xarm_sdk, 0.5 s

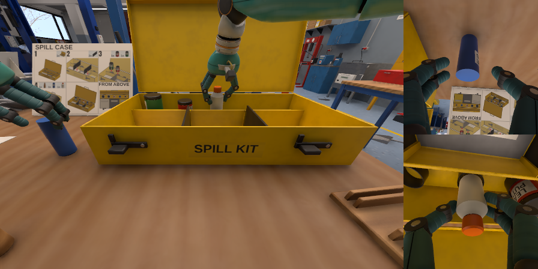R 660 -54 945, 36 6 -93, -17 99 0, 36, tips 0 -26 145, 12 27 147, -12 26 147. L 466 351 947, 42 3 -91, -6 100 0, 64, tips 0 41 145, 12 -39 146, -12 -40 146. Base. Head 0 30. Camera 199 0 1066, 87 0 -50, 0 -100 0
right.set_servo_cartesian([659.7, -53.9, 944.9, 179.9, 21.7, -170.2])
right.set_gripper_position(240)
right.move_thumb(0.0, -26.4, 145.3)
right.move_index(11.5, 27.0, 146.6)
right.move_middle(-11.5, 25.5, 146.6)
left.set_servo_cartesian([466.0, 350.8, 947.5, 179.9, 24.8, -176.8])
left.set_gripper_position(428)
left.move_thumb(0.0, 40.9, 145.2)
left.move_index(11.5, -39.4, 146.0)
left.move_middle(-11.5, -40.1, 146.2)
base.move(0.0, 0.0, 0.0)
head.move(0.0, 29.9)

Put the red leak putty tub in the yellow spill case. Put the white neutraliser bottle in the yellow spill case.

right.set_servo_cartesian([658.6, -53.4, 936.5, 179.9, 21.7, -170.1])
right.set_gripper_position(139)
right.move_thumb(0.0, -10.7, 140.4)
right.move_index(11.5, 14.3, 143.5)
right.move_middle(-11.5, 13.7, 143.7)
left.set_servo_cartesian([474.5, 351.0, 924.7, 179.9, 24.9, -176.8])
left.set_gripper_position(430)
left.move_thumb(0.0, 41.1, 145.2)
left.move_index(11.5, -39.7, 146.0)
left.move_middle(-11.5, -40.9, 146.2)
